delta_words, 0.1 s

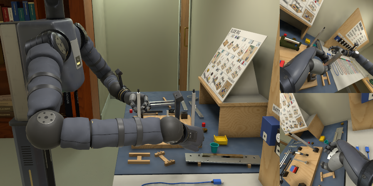R 143 420 842, -17 47 87, 97 24 6, 36, tips 15 22 124, 24 72 125, 6 73 125, -10 40 66, -21 39 60. L -13 388 1002, -1 20 -98, -100 2 1, 8, tips 15 -36 125, 24 -58 125, 7 -58 125, -10 -43 56, -22 -42 51. Base. Camera 1362, -1 30 95, 100 2 0

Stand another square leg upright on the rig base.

R right 0 close 1t500500500i500500500m500499500r500501499l500500500 L down 5 close 8t502486496i499506498m499507498r500500500l501501501 B500500500
